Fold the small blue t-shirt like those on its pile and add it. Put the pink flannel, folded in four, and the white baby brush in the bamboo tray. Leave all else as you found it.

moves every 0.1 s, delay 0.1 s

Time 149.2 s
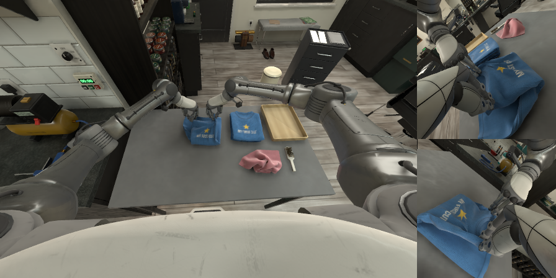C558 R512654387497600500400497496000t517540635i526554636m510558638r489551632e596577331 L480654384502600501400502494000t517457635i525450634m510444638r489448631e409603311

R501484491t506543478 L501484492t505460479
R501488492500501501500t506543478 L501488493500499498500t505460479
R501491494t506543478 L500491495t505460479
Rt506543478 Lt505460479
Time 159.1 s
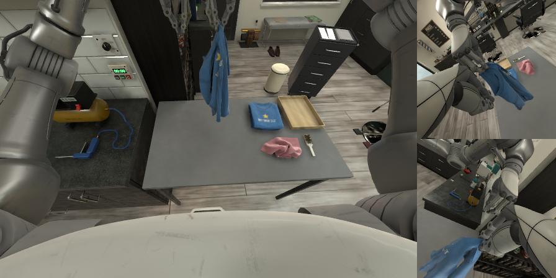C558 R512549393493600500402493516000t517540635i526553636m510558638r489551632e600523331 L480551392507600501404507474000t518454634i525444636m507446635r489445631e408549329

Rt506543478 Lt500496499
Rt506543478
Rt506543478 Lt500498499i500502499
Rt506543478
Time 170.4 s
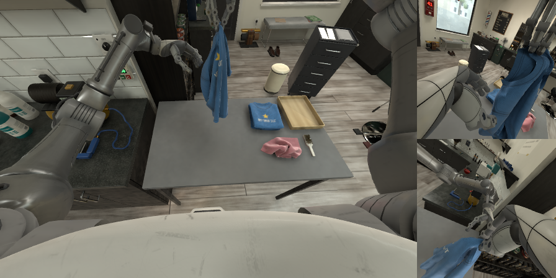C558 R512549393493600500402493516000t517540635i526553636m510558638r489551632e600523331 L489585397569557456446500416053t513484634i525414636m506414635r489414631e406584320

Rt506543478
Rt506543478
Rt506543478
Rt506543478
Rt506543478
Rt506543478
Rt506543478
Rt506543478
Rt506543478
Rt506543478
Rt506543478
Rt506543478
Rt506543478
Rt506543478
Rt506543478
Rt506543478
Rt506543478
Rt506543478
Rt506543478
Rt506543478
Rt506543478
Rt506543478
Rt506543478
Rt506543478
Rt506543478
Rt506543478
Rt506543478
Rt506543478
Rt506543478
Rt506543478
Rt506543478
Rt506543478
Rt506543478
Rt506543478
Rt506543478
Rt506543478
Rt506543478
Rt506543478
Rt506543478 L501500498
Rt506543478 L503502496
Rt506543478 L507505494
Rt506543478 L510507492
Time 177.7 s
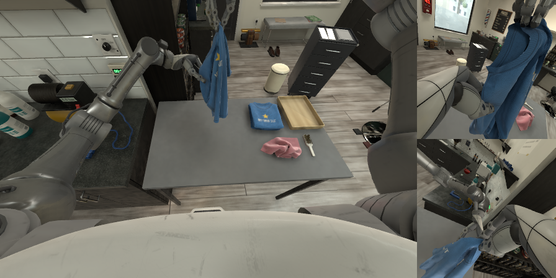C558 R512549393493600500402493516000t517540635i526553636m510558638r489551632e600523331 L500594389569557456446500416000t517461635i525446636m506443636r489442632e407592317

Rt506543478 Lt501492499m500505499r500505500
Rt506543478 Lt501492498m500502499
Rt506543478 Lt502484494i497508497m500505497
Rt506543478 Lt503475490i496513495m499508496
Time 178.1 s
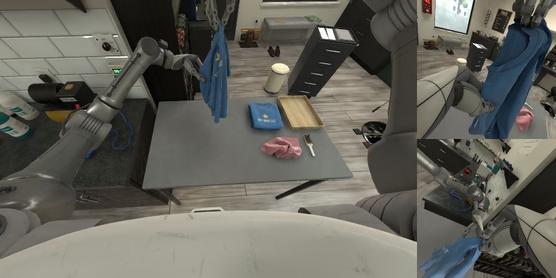C558 R512549393493600500402493516000t517540635i526553636m510558638r489551632e600523331 L500594389569557456446500416000t517460636i526446636m507445636r489447632e407592317

Rt506543478 Lt503473489i496515494m499509496
Rt506543478 Lt503473489
Rt506543478 Lt503473489m500508496
Rt506543478 Lt503474490i494512495
Rt506543478 Lt503474490
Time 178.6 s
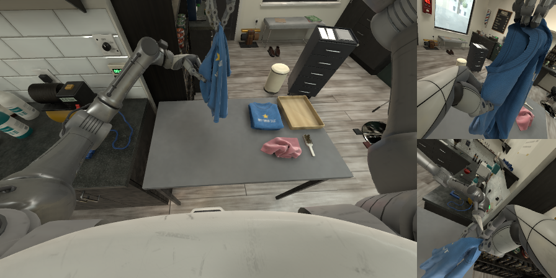C558 R512549393493600500402493516000t517540635i526553636m510558638r489551632e600523331 L500594389569557456446500416000t517458635i528448635m507446636r489448632e407592317

Rt506543478 Lt503474489
Rt506543478 Lt503474489i494513494m499509495
Rt506543478 Lt503474489
Rt506543478 Lt503474489i494514494
Rt506543478 Lt503474489i495516493
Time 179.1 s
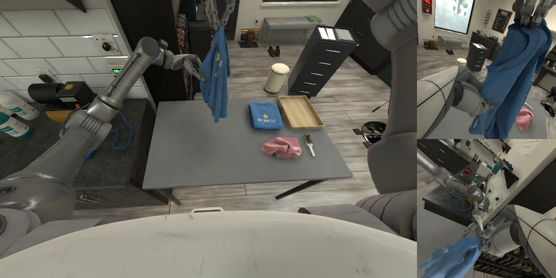C558 R512549393493600500402493516000t517540635i526553636m510558638r489551632e600523331 L500594389569557456446500416000t517457635i526445636m508445636r489448632e407592317

Rt506543478 Lt503474489
Rt506543478 Lt503474490
Rt506543478 Lt503474490
Rt506543478 Lt503474489
Rt506543478 Lt503474489
Rt506543478 Lt503474489
Rt506543478 Lt503475489
Rt506543478 Lt503475489
Rt506543478 Lt503475489
Rt506543478 Lt503474489
Rt506543478 Lt503474489
Rt506543478 Lt503474489
Rt506543478 Lt503474489
Rt506543478 Lt503474489
Rt506543478 Lt503474489
Rt506543478 Lt503474489
Rt506543478 Lt503474489
R501500498500500501500t506543478 L496497498501499502500t503474489
R503501498500500502500t506543478 L491494498502498504500t503474489
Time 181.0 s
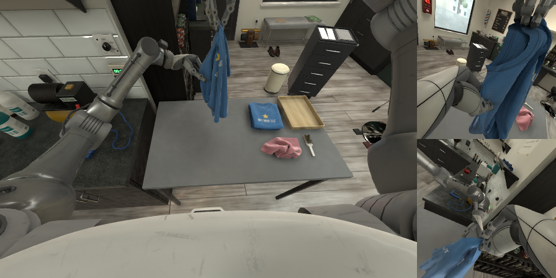C558 R512549393493600500402493516000t517540635i526553636m510558638r489551632e600523331 L500594389569557456446500416000t517457635i524444636m508445636r489448632e407592317

R504503498500500503500t506543478 L486490498503498505500t503474489
R505504499500500504500t506543478 L482488498504498506500t503474489
R505505499500500505500t506543478 L480486498504497507500t503474489
R506507499499500506500t506543478 L478484499504497508500t503474489
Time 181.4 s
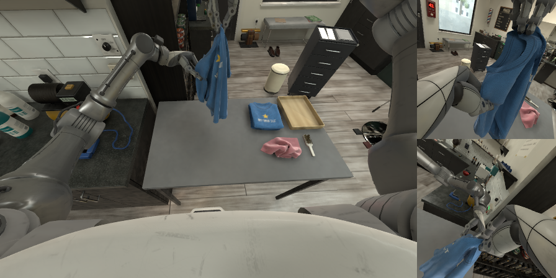C558 R514551393489599500402489516000t517540635i526553636m510558638r489551632e603525331 L495591389566564461449500414000t517457635i524444636m508445636r489448632e403589316

R506508498499500506500t506543479 L479483499505497509500t503474489
R506509499500500506500t506543479 L482483498505497509500t503474489
R506509499500500506500t506543479 L485482498505497509500t503474490
R506510498499500506500t506543479 L486482499505497509500t503474490
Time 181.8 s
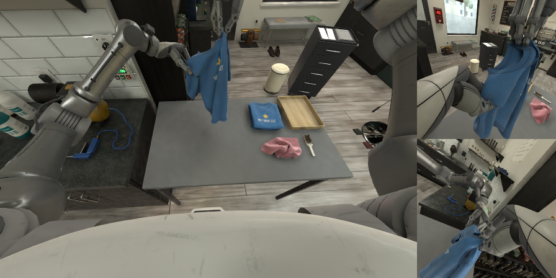C558 R515554393482598499403482516000t517540635i526553636m510558638r489551632e607530329 L487586389561573467453500412000t517457635i524444636m508445636r489448632e396583315

R506511498499500506500t506543478 L487482499504498509500t503474489
R505511499500500506500t506543478 L487480499504498510500t503474489
R504511499500500505500t506543478 L488480499504497510500t503475489
R503511499500500505500t506543478 L489480499504497509500t503475489
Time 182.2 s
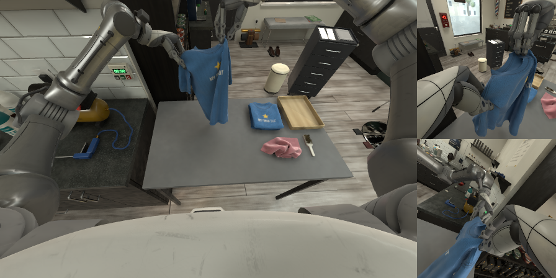C558 R518558393473596499405474516000t517540636i526554636m510559638r489551632e612536328 L480579390552582475456500410000t517456635i524444636m508445636r489448632e392575316

R502511498500500506500t506543478 L490480499504497509500t503475489
R502511498499500506500t506543478 L491478499504498510500t503474490
R501511499499500506500t506543478e502512499 L494478499504498510500t503474490
R500511499500500506500t506543478e501514500 L496479499504497509500t503474490
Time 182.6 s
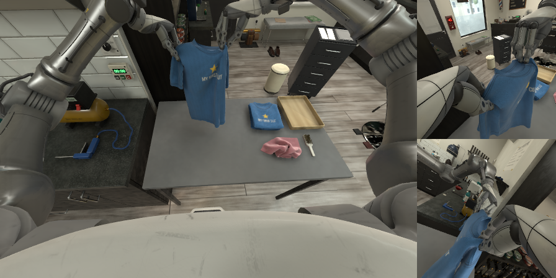C558 R518563393466594499407466516000t517540636i526554636m510559638r489551632e615542326 L475572390541589482461499408000t517456635i524444636m508445636r489448632e391566317

R499512499500500506500t506543478e501517501 L498479499504497509500t503475489
R498511499500500506500t506543478e501515501 L500478500504497510500t503475489
R498510499500500506500t506543478e500514500 L503477500504497510500t503475489
R498512498500500505500t506543478e498518501 L505478500504497510500t503475489
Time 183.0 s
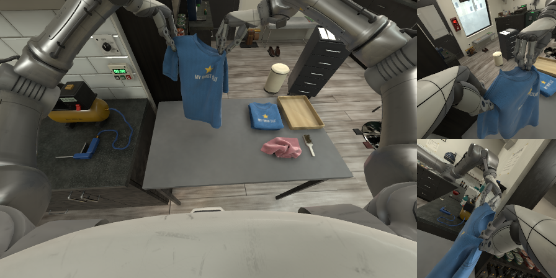C558 R518569394457590498411458517000t517540636i526554636m511559638r489551632e616547325 L473562391527596489465500406000t517456635i524444636m508445636r489448632e392557320

R497511498499500506500t506543478e498517501 L507476501504497510500t503475490
R495511498500500506500t506543478e496517502 L508477500503498509500t503475490
R494511499500500506500t506543478 L509477499503498509500t503474490
R491510499500500506500t506543478 L511476499504498508500t503474490
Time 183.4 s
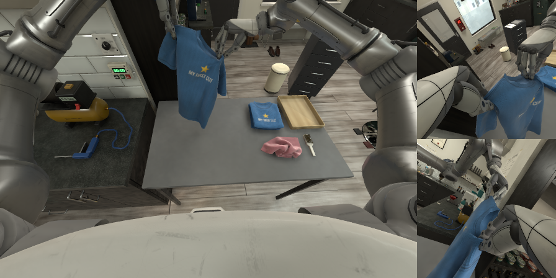C558 R516573394449586498415451517000t517540636i526554636m511559638r489551632e617553325 L475553392514599495469499405000t517456635i524444636m508445636r489448632e398547324

R490511498500500505500t506543478 L514480498503499507500t503475489
R490508498500500504500t506543478 L517480499502500506500t503475489
R492507498500500503500t506543478 L516484499501500505500t503475489
R494505498500500503500t506543478m495482490 L512488499501500503500t503475489
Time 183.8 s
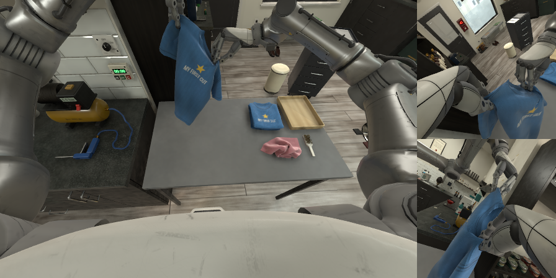C558 R512578394443582497419444517000t517540635i527554636m511559638r489551632e615560325 L481545392503600499470500404000t517456635i524443636m508445636r489448632e406539327

R496502498t506543478 L506493499501500501500t503475490
Rt506543478m497481490 Lt503475490
Rt506543478 L498498498t503475490
Rt506543478 Lt503474490
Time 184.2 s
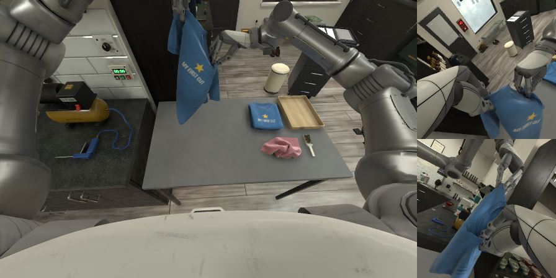C558 R510579393441581497420442517000t517541635i527554636m503557637r489551632e614562325 L484542392500600500470500404000t517456635i524444636m508445636r489448632e409536329

Rt506543478 Lt503474490
Rt506543478 Lt503475489
Rt506543478 Lt503475489
Rt506543478 Lt503475489
